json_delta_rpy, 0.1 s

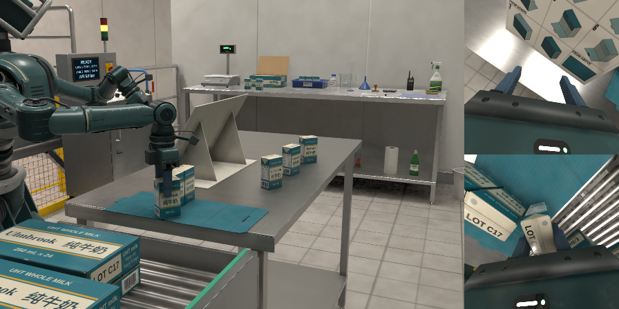R 502 -394 78, -1 0 -100, 35 -94 0, 40. L 488 169 181, 63 -11 -77, -17 -99 0, 78. Base. Camera 483 -1673 471, 15 96 -23, 99 -16 0

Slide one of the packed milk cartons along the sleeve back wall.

{"right": {"position": {"x": -0.6, "y": -0.9, "z": 0.6}, "rotation": {"roll": 0.0, "pitch": 0.0, "yaw": 1.3}, "grip": 0.33}}
